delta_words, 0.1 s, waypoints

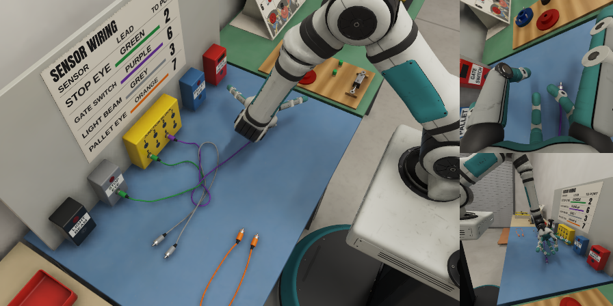R 102 884 802, 21 58 79, -11 82 -57, 42, tips 0 -29 147, 112 -37 130, 17 23 147, -17 23 147, -112 -37 129. Base. Camera 958, -1 82 58, 100 1 0

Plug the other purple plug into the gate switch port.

R right 7 down 2 near 11 cw 8 tipleft 1 close 1t500500500i500500500m500500500r500500500l499499500 B500500500
